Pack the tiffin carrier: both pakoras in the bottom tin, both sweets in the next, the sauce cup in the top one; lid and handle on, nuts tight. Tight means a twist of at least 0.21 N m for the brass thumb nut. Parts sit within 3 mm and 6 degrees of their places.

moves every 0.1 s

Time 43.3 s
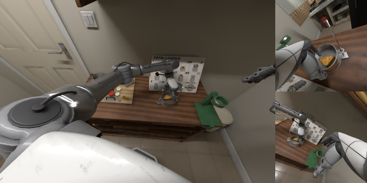C551 R601558298500600500518500598104t509490633i525612635m507613635r489613631e653538215 L563649365500600500451500587047t512493634i516405635m507453580r489456571e478583350 E525551

L499513499
L498509500
L498505501
L499501502
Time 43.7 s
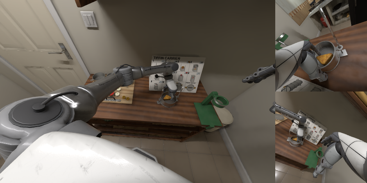C551 R601558298500600500518500598104t509490633i525612635m507613635r489613631e653538215 L563654366500600500451500587052t511496634i516403635m507453580r489456571e480585348 E525551

L499499502
L499499502
hold
hold
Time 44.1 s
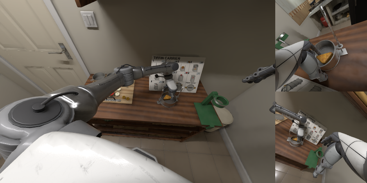C551 R601558298500600500518500598104t509490633i525612635m507613635r489613631e653538215 L563654367500600500451500587052t511496634i516402635m507453580r489456571e481585348 E525551

hold
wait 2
L499499500
L499498500
L498493499
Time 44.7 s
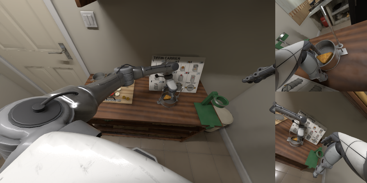C551 R601558298500600500518500598104t509490633i525612635m507613635r489613631e653538215 L563654367500600500451500587052t511496634i516402635m507453580r489456571e481585348 E525551

L498487499
L498480499
L499475499e499485507
L499476500e500486506
